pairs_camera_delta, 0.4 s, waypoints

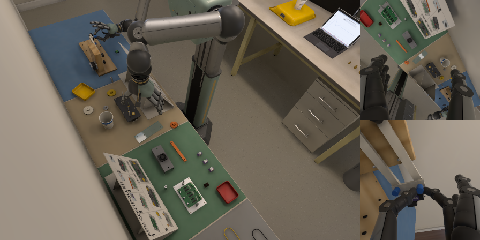R -551 -560 1645, -84 43 -34, -2 -65 -76, 9, tips 0 -14 144, 23 78 145, 0 13 146, -23 78 145. L -146 -61 968, -8 53 84, -99 -14 -1, 126, tips 0 76 145, 23 -74 147, 0 -74 147, -23 -74 147. Base. Camera 2160, 8 -53 -84

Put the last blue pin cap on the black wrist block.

R: position x=-4 y=+2 z=-2 grip=-9 thumb thumb_x=+0 thumb_y=+15 thumb_z=-7 middle middle_x=+0 middle_y=-24 middle_z=-12 ring ring_x=+0 ring_y=+0 ring_z=+0 | L: position x=+0 y=+0 z=+0 | base forward=+0 left=+0 turn_left=+0.0
